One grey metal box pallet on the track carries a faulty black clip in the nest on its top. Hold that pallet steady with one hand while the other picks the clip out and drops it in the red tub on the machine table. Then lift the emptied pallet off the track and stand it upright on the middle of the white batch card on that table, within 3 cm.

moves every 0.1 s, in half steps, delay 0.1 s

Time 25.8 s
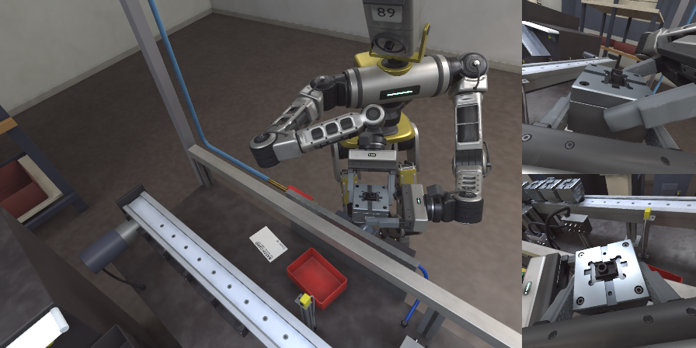C546 R540663373483556419402500521080e479649418 L538667375402508520521500598080e625690421

R501500498498500499521
hold
L499498502
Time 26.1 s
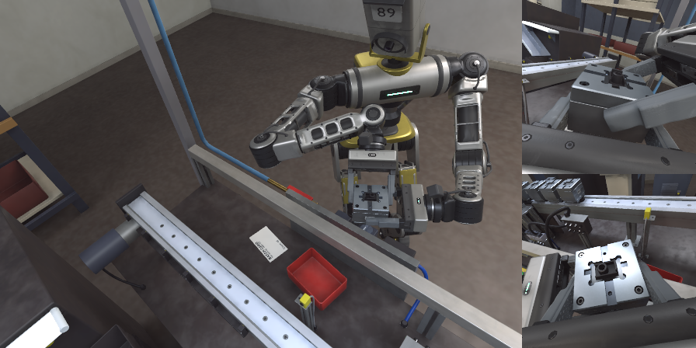C546 R540663373483556419402501521095e479649419 L538667375403509521521500598080e625690421

hold
R500498504
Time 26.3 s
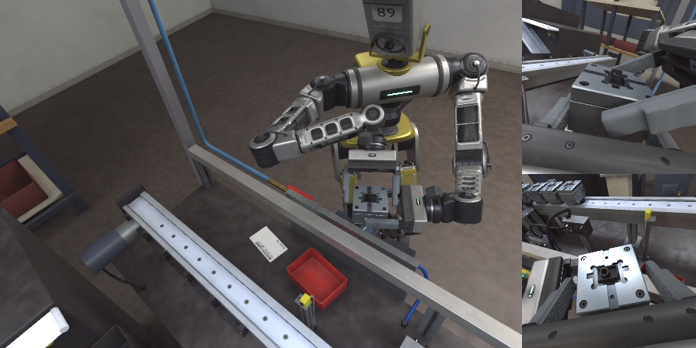C546 R540663373483556419402501521101e479649419 L538668375403509521521500598080e625690421

R500488504502500501500e503484497
R500472504504500500500e503462499 Le501498498
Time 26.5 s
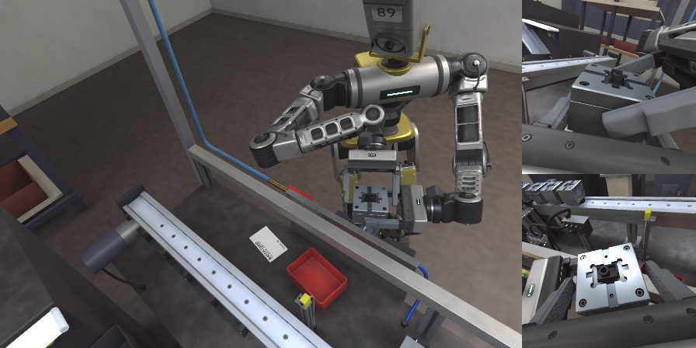C546 R540662373483556419402501521101e479647418 L538668375403509521521500598080e625689421

R502454505506500500500e501442503
R502446505506500500500e501432507
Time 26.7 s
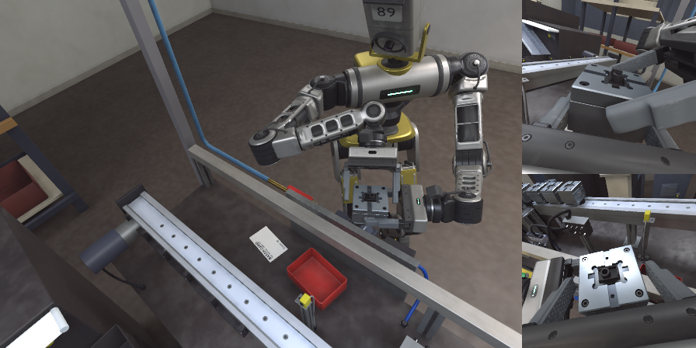C546 R540658373483557420402500521101e479641419 L538667375403509521521500598080e625689421

R502442505507500499500e499430513
R501450507e498442514
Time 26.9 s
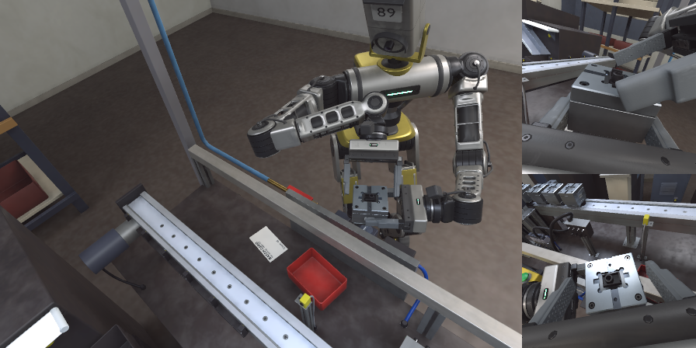C546 R540652374483559421402500521101e479634420 L538667375403509521521500598080e625690421

R502464505503500499500e500460511
R501480503503500499500e500480506
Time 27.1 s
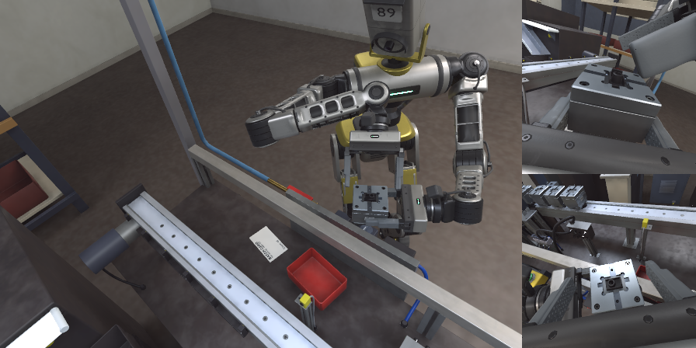C546 R540647374483561422402500521101e479629421 L538667375403509521521500598080e625689421

hold
hold
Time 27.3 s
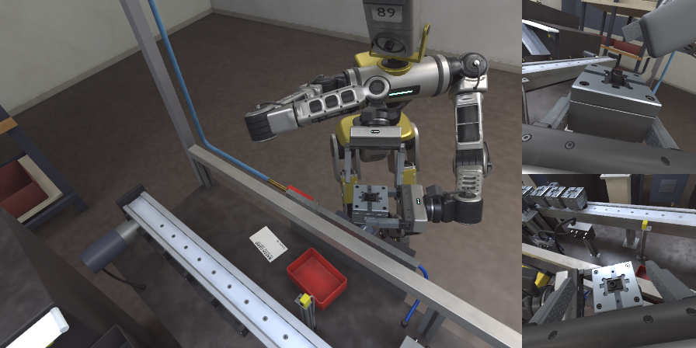C546 R540645374484561423402500521101e479628422 L538667375403509521521500598080e625690421

hold
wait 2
R499500502
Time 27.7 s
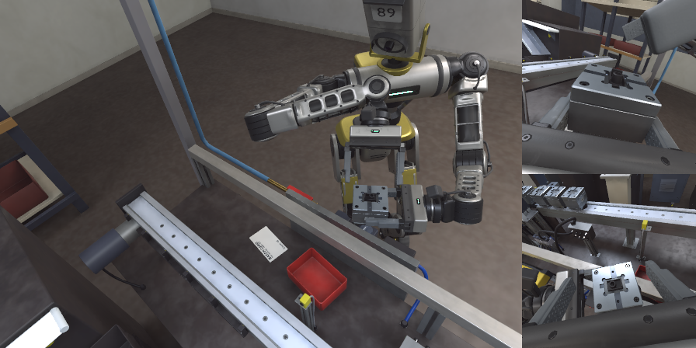C546 R540646374484561423402500521101e479628422 L538667375403509520521500598080e625689421

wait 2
R500504500500500500460
R501510498500500500460e496494505
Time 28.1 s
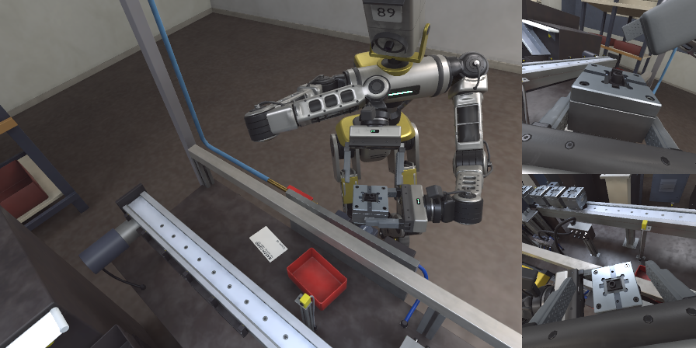C546 R540646374484561423402500521100e479628422 L538667375403509520521500598080e625689421

R499516497500500500460e494490508
R499520497500500500481e493498506
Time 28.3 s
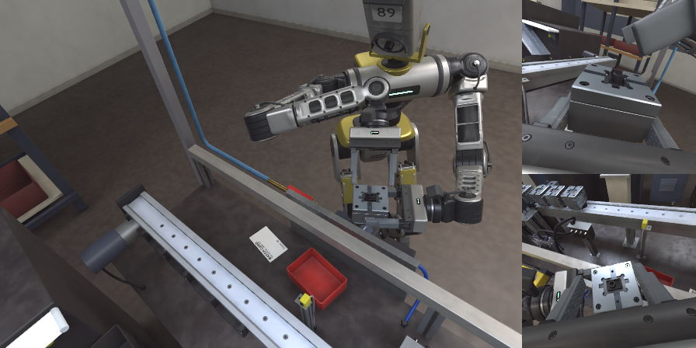C546 R540647374484562423402500521047e478627423 L538667375403509520521500598080e625689421

R499526497e495506502
R500528496
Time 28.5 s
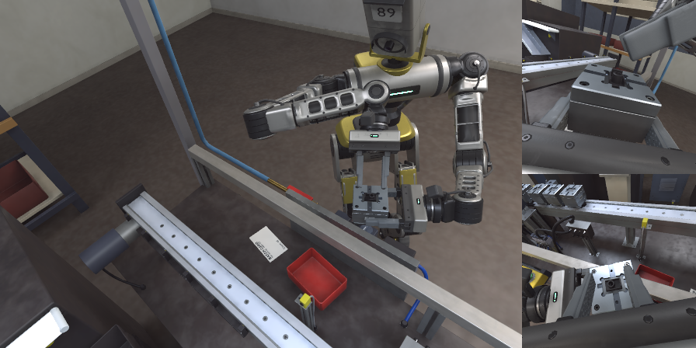C546 R540650374484562423402500521042e478628423 L538667375403509520521500598080e625690421

R499524497
R498518499
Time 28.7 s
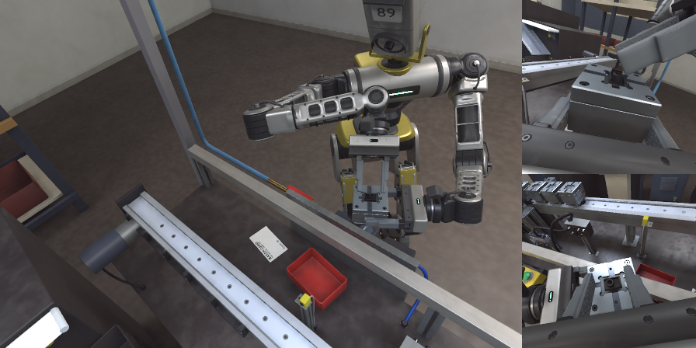C546 R540654373484562423402500521042e478629423 L538667375403509520521500598080e625690421

R500510500
R502506501
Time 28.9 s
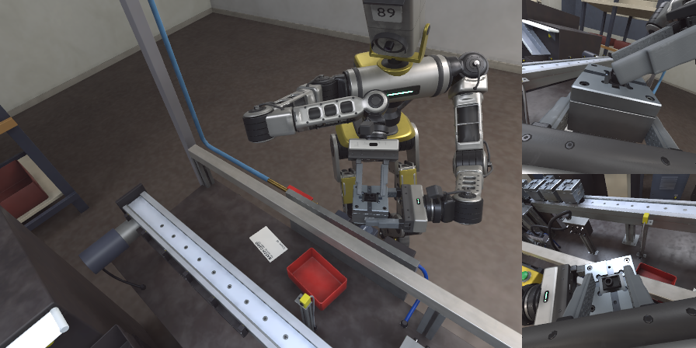C546 R539655373484562423402500521042e477630423 L538667375403509520521500598080e625690421

hold
R499500502
